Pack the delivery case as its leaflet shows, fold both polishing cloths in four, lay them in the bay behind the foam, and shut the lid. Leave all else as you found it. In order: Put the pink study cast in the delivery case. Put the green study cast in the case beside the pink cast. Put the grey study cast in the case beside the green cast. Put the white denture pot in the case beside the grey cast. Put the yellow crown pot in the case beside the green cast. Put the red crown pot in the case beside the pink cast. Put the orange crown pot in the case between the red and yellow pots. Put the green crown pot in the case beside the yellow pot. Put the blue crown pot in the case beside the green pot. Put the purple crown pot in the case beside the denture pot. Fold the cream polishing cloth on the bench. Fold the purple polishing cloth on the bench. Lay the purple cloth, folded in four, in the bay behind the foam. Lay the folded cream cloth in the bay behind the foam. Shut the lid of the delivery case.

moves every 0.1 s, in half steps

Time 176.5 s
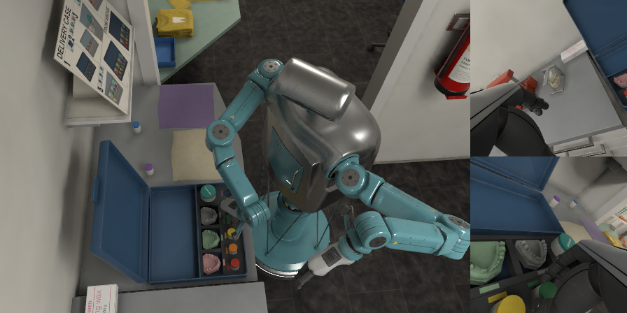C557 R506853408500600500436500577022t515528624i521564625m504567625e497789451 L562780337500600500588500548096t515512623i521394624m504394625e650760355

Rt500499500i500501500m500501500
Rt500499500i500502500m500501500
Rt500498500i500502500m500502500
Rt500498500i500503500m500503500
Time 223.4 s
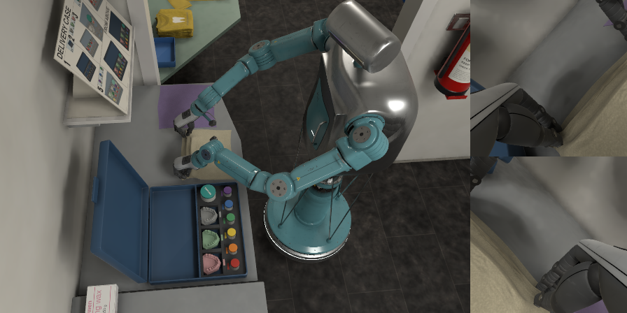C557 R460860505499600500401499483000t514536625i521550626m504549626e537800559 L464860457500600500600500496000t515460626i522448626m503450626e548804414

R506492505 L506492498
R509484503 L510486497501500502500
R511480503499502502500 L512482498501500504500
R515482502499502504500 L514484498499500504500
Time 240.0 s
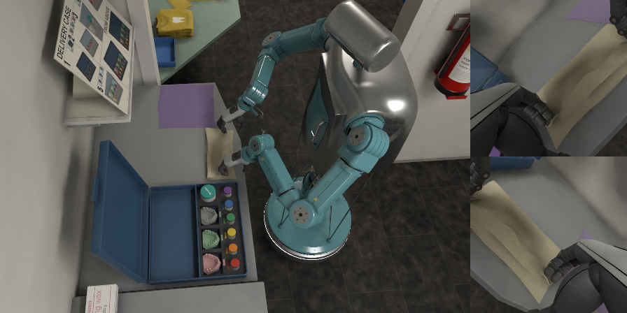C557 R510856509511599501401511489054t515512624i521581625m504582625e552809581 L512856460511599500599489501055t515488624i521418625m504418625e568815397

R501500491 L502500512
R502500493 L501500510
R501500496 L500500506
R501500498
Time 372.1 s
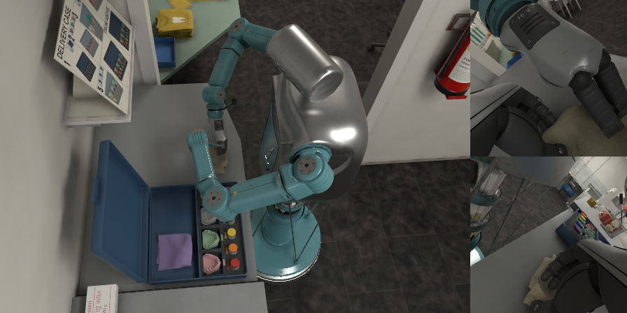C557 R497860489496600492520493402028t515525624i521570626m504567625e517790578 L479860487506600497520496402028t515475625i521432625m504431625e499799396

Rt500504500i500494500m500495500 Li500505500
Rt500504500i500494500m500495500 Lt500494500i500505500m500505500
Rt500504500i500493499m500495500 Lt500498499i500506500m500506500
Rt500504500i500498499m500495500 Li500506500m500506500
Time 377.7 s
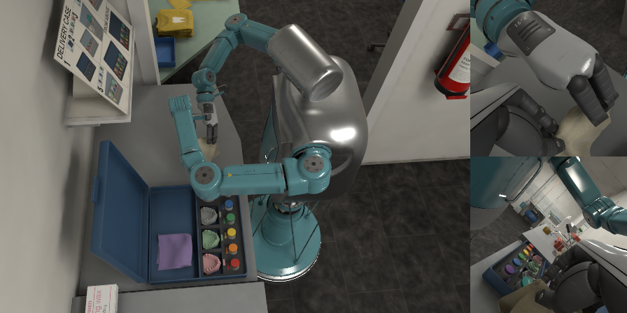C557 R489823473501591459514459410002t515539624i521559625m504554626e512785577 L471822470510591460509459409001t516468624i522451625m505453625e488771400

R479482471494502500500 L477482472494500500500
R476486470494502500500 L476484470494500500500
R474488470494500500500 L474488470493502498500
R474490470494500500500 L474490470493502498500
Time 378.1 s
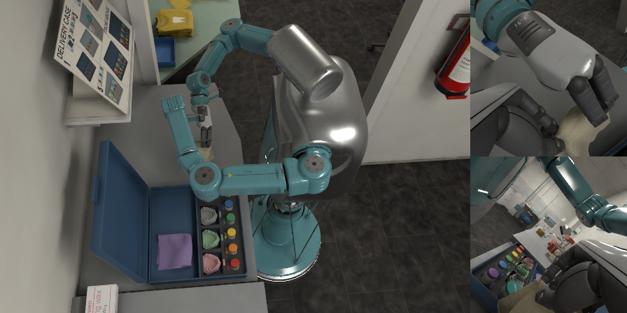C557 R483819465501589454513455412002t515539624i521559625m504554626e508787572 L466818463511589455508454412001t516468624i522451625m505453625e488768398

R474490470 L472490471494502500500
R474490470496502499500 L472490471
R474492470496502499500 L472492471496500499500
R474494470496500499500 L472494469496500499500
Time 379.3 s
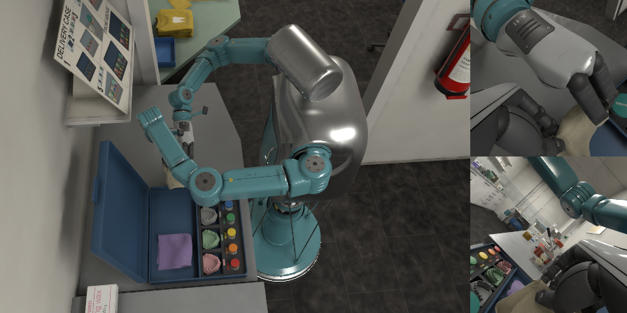C557 R469815443501584446512447416002t515539624i521559625m504554626e495791552 L452814442510584447506446416001t516468624i522451625m505453625e488765391

R495502457 L494502460496502499500
R494502460496500499500 L494502460496502499500
R494502460 L494502458e504494474
R496504459 L494504460496500501500e506494473
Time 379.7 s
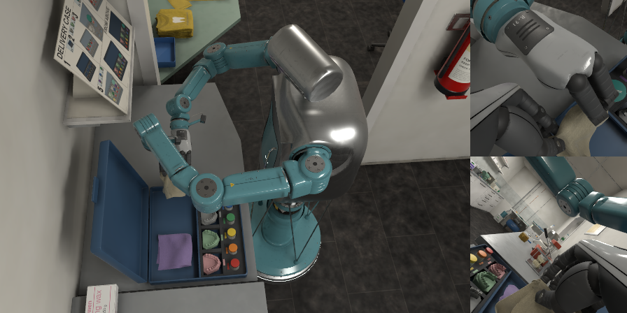C557 R468815436502583444511444418002t515539624i521559625m504554626e493793545 L450815434510583445505444417001t516468624i522451625m505453625e489764386

R496504459498502501500 L496504459t500490498e506498473
R497504461496502501500 L496504459498500499500e507500475
R499506461496500499500 L498504459498500499500
R498508459 L498504459496502499500m500504498
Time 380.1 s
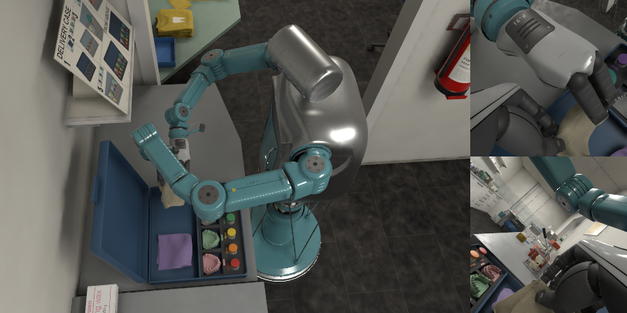C557 R467816426502582442511443419002t515539624i521559625m504554626e491794537 L449816424510581443505442418000t516467624i522451625m505452625e491764380

R498508459498502501500 L499506461t500490497
R501506468498502501500 L499506469
R502504479 L499504477
R501502489 L499502490
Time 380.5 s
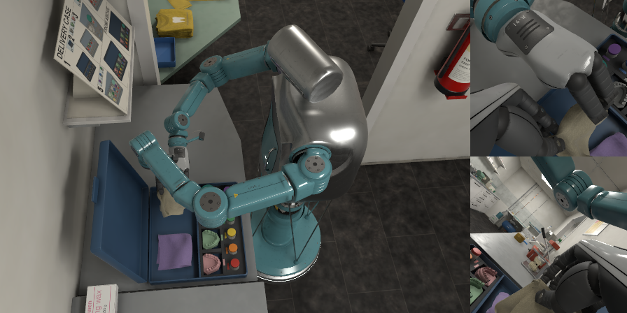C557 R467818419501581441510442419002t515539624i521559625m504554626e491796531 L449817417510581442504441419000t516467624i522451625m504453625e492765375

hold
hold
hold
hold
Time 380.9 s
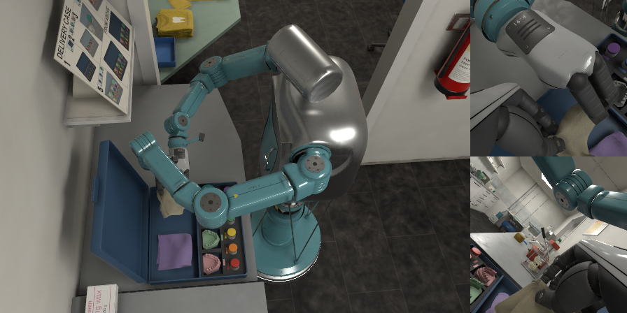C557 R467818419501581441510442419002t515539624i521559625m504554626e491796530 L449817417510581442504441419000t516467624i522451625m504453625e492765375

hold
hold
hold
hold
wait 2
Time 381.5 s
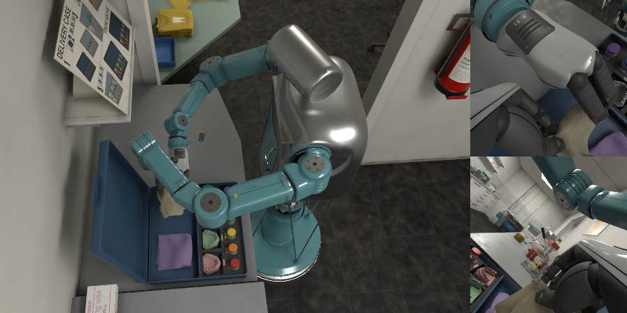C557 R467818419501581441510442419002t515539624i521559625m504554626e491796530 L449817417510581442504441419000t516467624i522451625m504453625e492765375

R500500492 L500500492
R499500484e497494484 L499500484
R498502473498500501500e497496476 L498502473498500499500
R499502469 L499502469
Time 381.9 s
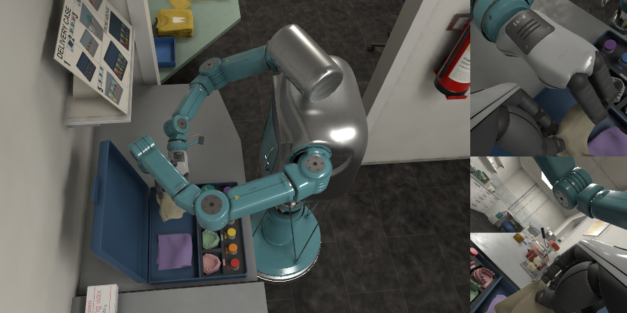C557 R467818414501581441510441420002t515539624i521559625m504554626e490795528 L449817413510580441504440420000t516467624i522451625m504453625e493765374

R500504466 L498504465
R498504465 L498504465
R498506465498500501500 L500508465498500501500
R498508465 L498510467
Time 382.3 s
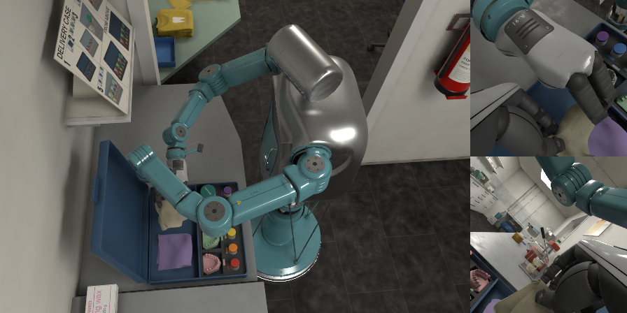C557 R466819408501580440510441420002t515539624i521559625m504554626e491796520 L449818406510580441504440420000t516467624i522451625m504453625e495765369

R498510465498500499500 L496512468
R498514467 L496514468498500501500
R500518471498500501500 L500520471498500499500
R499524477496500501500 L499526477498500499500
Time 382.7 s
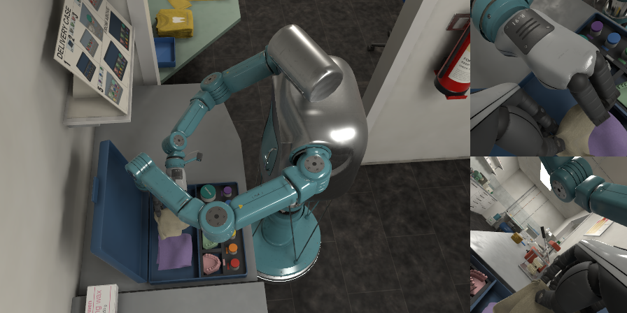C557 R466822400502579439511439421002t515540624i521559625m504554626e492798512 L448822399510579439504439421000t516467624i522451625m504453625e497767366

R498530488 L498530488496500499500
R499534498498500499500e510512491 L498534499
R499534504e504508501 L497536505
R498534507498500501500e507512502 L500534506498500501500
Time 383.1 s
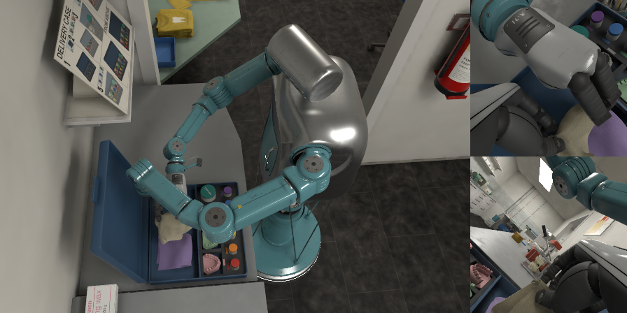C557 R466829400502578438510438422002t515540624i521559625m504554626e495801509 L448829399510578438504437422000t516467624i522451625m504453625e497770367

R500528506498500501500 L500526506
R500518506 L500516508
L500508506
hold
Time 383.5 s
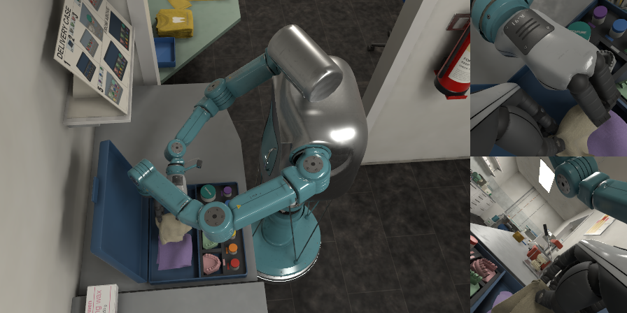C557 R466832401502578437510437423002t515540624i521559625m504554626e496803510 L448832400510577437504437423000t516467624i522451625m504453625e496772368

R500500500
hold
hold
hold
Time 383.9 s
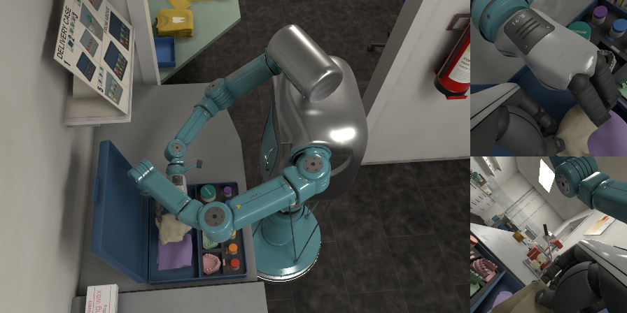C557 R466832401502578437511437423002t515540624i521559625m504554626e496803510 L448832400510577437504437423000t516467624i522451625m504453625e496772368

hold
hold
hold
hold
R500504506 L499504504
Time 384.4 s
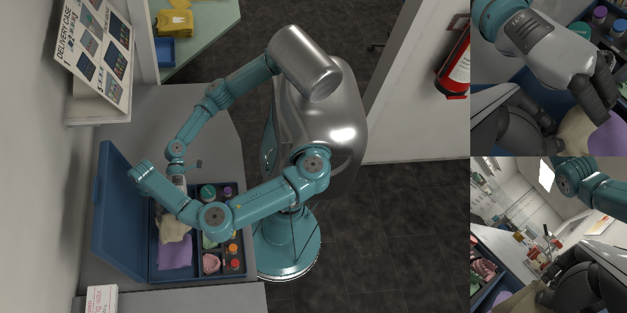C557 R466832401502578437511437423002t515540624i521559625m504554626e496803510 L448832400510577437504437423000t516467624i522451625m504453625e496772368

R500508513 L499508511
R500510519 L499512517
R498512521 L498514520
R498514521502500499500 L498514521502500499500e494500514
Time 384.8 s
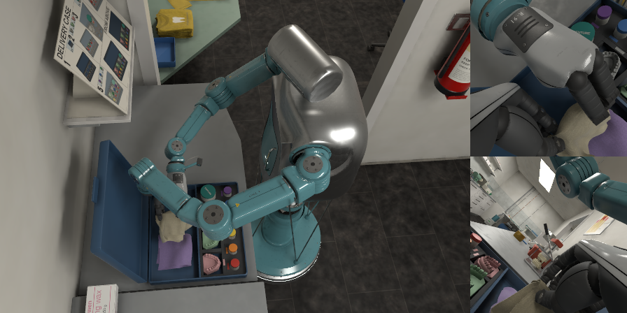C557 R465834404502578437511437423002t515540624i521559625m504554626e497805513 L447835403510577437504437423000t516467624i522451625m504453625e495773371

R498516521 L498514521
R498516521502500501500 L498514521502500501500
R498516521502500501500 L498516521504500501500
R498516521504502501500 L498516521506500500500
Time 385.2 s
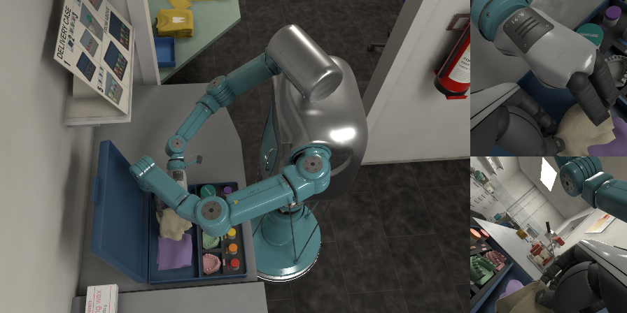C557 R465838409501579438511439422002t515540624i521559625m504554626e497806516 L447838407510579439504438421000t516467624i522451625m504453625e494774373

R498516521506502500500 L498516521506500500500
R498516520506500500500 L498516521507500502500
R498516521508500500500 L498516520507500502500
R498516520508500500500 L497516518509500501500
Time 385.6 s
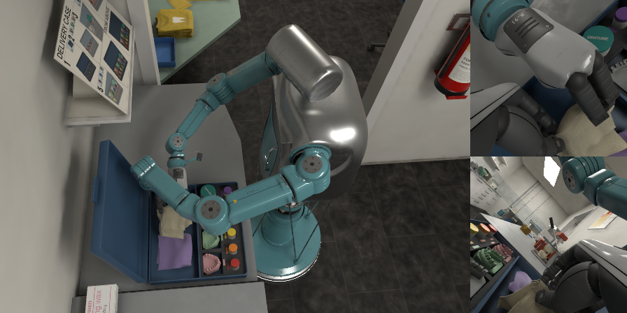C557 R465841414501582442510443419002t515539624i521559625m504554626e497806520 L447841412510582443505442418000t516467624i522451625m504453625e494776375

R498516520509500501500 L498516520511500501500
R498518520511500501500 L498516520511500501500
R498516520511500501500e490486514 L497518518509500501500
R499516517511500501500e489484512 L499518517509500501500
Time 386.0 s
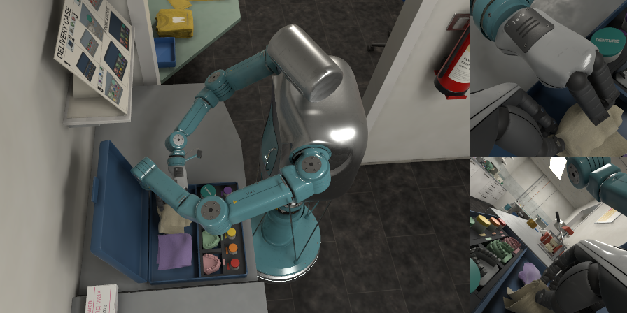C557 R464845418500586448510449415002t515539624i521559625m504554626e496804522 L446845416509586449505448414000t516467624i522451625m504453625e494779376

R499518517511500501500 L499516517511500501500
R499518517513500500500 L497516518513500500500
R499516517513502500500 L497518518513498500500
R498514515511502501500 L498514513511498501500
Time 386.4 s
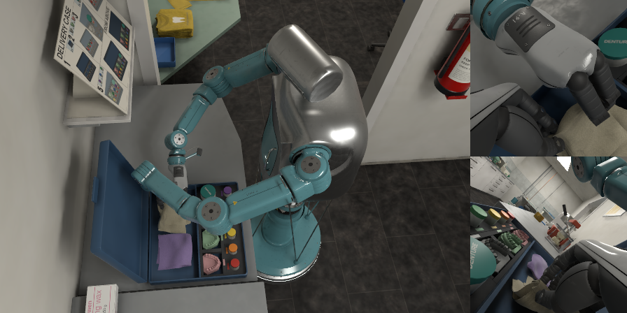C557 R464849422499590456510456411002t515539624i521559625m504554626e494802524 L446849420509590456506456410000t516467624i522451625m504453625e495782377

R499512511507500502500 L500510508507500502500
hold
R500502500502500499500
R500500500 L498500501502500499500
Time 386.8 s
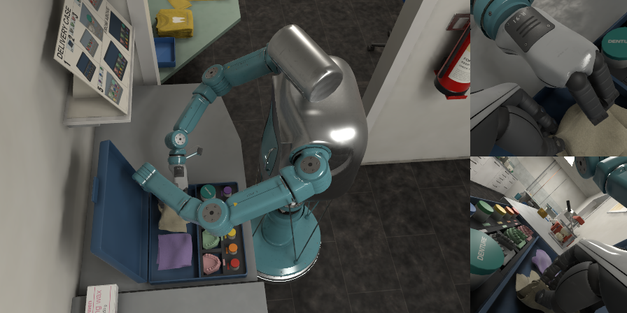C557 R464850423499591459510459409002t515539624i521559625m504554626e493801525 L446850422508591459506459409000t516467624i522451625m504453625e495783377

hold
L500500500
hold
L500500500
R501502502502500501500 L499502502502500501500
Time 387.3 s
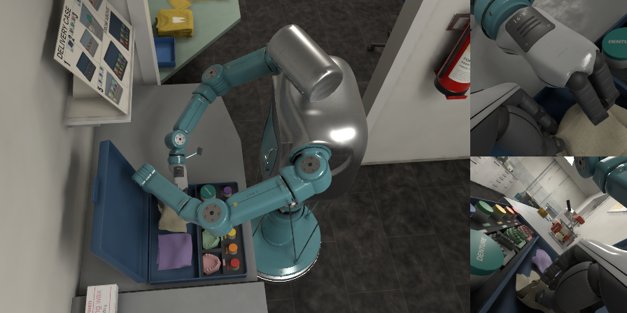C557 R464850423499591459510459409002t515539624i521559625m504554626e493801525 L446850422509591460506459409000t516467624i522451625m504453625e496783377

R499504504506500500500 L499504504504500501500
R499508504509500501500 L497508505508500500500
R500510506511500501500 L498510507511500501500
R500510506511500501500 L498510507513500502500
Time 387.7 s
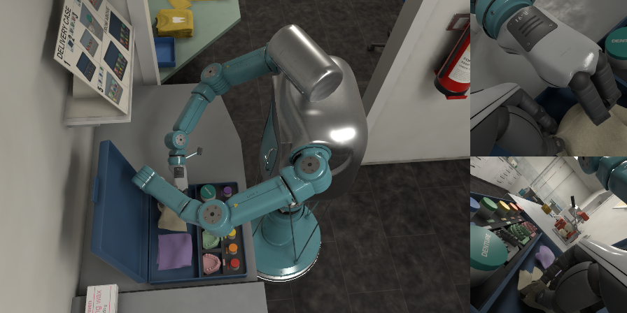C557 R463852425498593464510465407002t515539624i521559625m504554626e492799524 L445852423508593465506464407000t516467624i522451625m504453625e496785377

R500510506513500500500 L498510507513498502500
R500510506513502500500 L498510507511498501500
R498508507511502501500 L498510507511500501500
R500506506509500501500 L498506507509500501500
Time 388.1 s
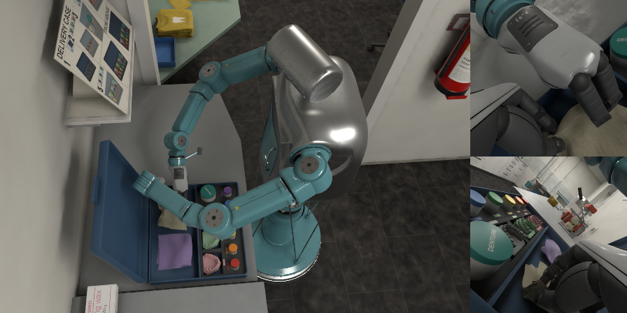C557 R463854426498596472510473404002t515539624i521559625m504554626e490796524 L445854425507596473507473404000t516467624i522451625m504453625e498787376

R499504504 L499504502506500500500
R501502502502500501500
L500502500
hold
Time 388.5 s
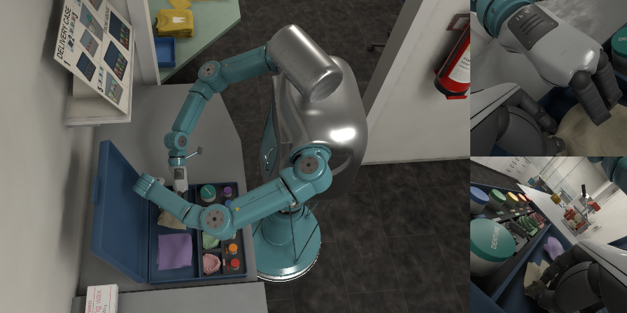C557 R463854427497597475510475404002t515539624i521559625m504554626e490795523 L445855425507597476507475403000t516467624i522451625m504453625e498788375

hold
hold
R500500500t501507498 L500498500m500503499
R502498499t500501499i499500500m500500499 L499496498t500495498i499501499m500496500
Rt500492500i500506500m500509499 Lt499503500i500488501m500485501
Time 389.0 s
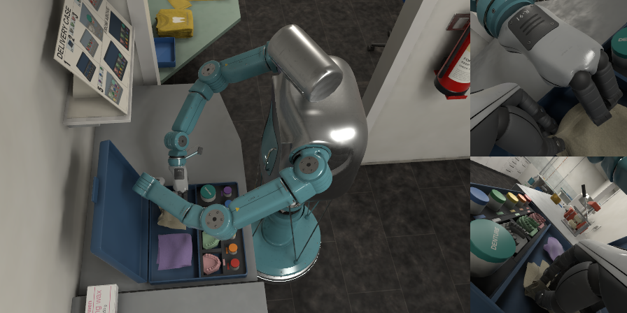C557 R463854427497597475510475404003t515539624i521559625m504554626e490795524 L445854425507597476507475403001t516467624i522451625m504452625e498788375

R500498500t500486501i500510501m500513500 Lt499508500i500481500m500481500
Rt500486501m501514500 Lt499509500i500481499m500486499
Li499486499m500490500
Rm500504500 Lt500503500i500495500
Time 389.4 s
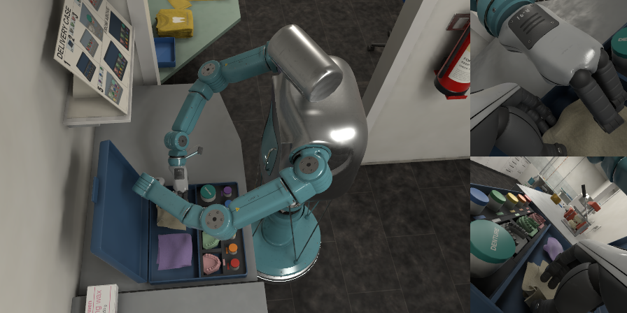C557 R463854427497597475510476404029t515525624i521569626m504569625e490795524 L445854425507597476507475403029t515475624i521430625m504432625e498788375

Rt500499500
Li500501500m500499500
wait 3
R501494502 L500494500
R501488502 L501488502
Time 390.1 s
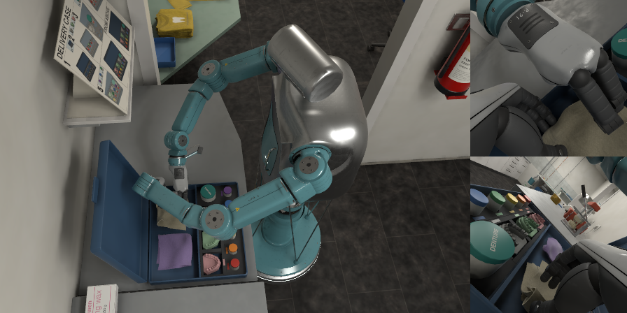C557 R463853427497597475510475404030t515524624i521569626m504570625e490794524 L445853425507597476507475403031t515476624i521430625m504431625e498788375

R501480504 L499480502
R501476504e490478509 L499476502
R501474504 L499472502
R501474504 L499472504
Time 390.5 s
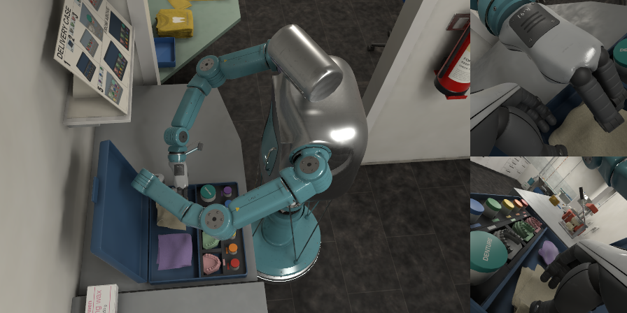C557 R464848428497597475510476404030t515524624i521569626m504570625e488791526 L445848426507597476507475403031t515476624i521430625m504431625e497786374

R501474504 L499474504
R501474504 L499476504
R501474504 L499476504
R501476504 L499476504
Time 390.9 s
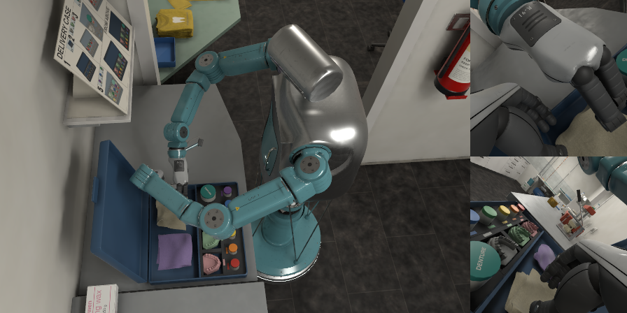C557 R464843429497597475510476404030t515524624i521569626m504570625e487787528 L444843427507597476507475403031t515476624i521430625m504431625e497783374

R501480504 L499480502e495484497
R499486502 L499486502
R499494502
R500498500
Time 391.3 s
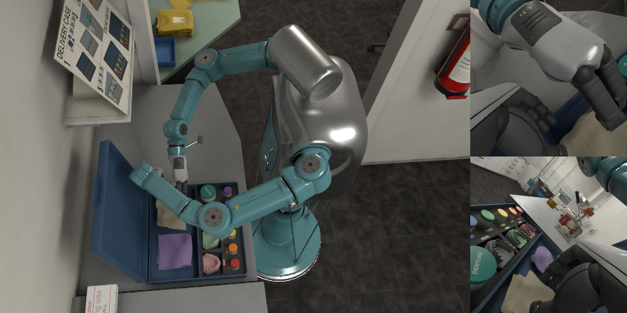C557 R464840429497597475510476404030t515524624i521569626m504570625e486786529 L444840427507597476507475403031t515476624i521430625m504431625e496781374

hold
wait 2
R502498499503502497500t500498500i500503500m500502500 L502494485507500502500
R505496496505504496500t500496500i500505500m500504500 L501486470514500504500
R508496491507508496500t500496500 L502480451521500506500
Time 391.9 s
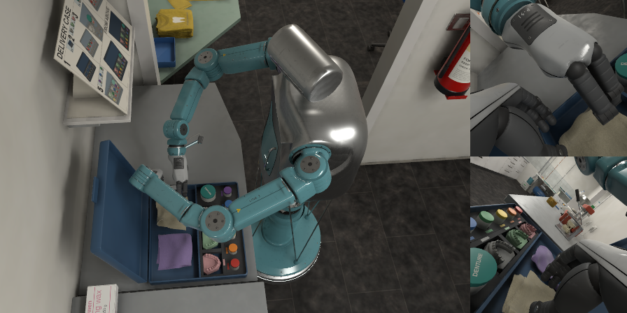C557 R464840429498597476509477403032t515523624i521570626m504571625e486785529 L444840426507598479507479403031t515476624i521430625m504431625e498782370

R509496489507510496500 L501476443527500506500
R507496489507512496500 L503472434529498506500
R507496489507512496500 L504468430529498506500
R507498488507512496500e493472483 L504468424525500505500
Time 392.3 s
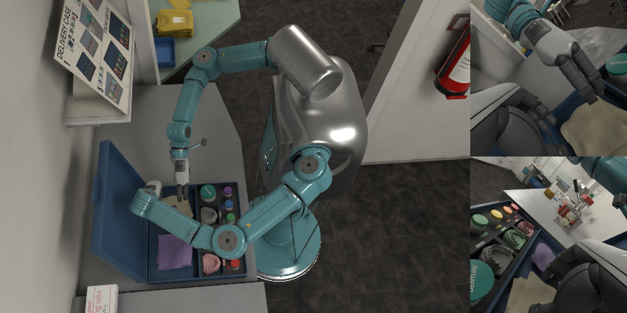C557 R466839427499598482500482402038t515520624i521574626m504574625e484780526 L445833412501600501509501400031t515476624i521430625m504431625e507783357

R504498486508512498500e492472481 L505466419520500504500
R504500484508514498500 L510466422511498503500
R504502484506514498500 L517466426502496501500
R502502485504514499500 L529464431496494499500e539472457
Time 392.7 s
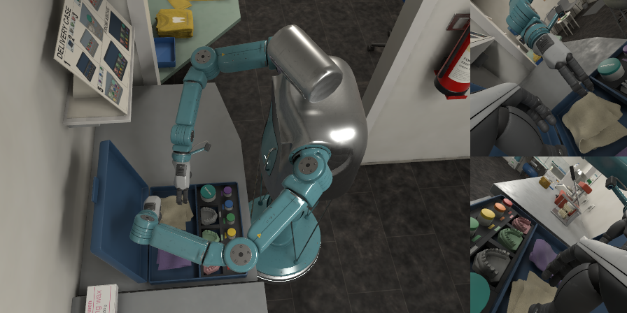C557 R467839424500599487490487401038t515520624i521574626m504574625e483776522 L447826396498599510510510401031t515476624i521430625m504431625e514781348

R501504483504514499500 L543466435493494498500e548468452
R502504480506514498500 L553468440493492498500
R502506480506514500500 L558472443495492497500
R500506481504514501500 L561476446495492497500
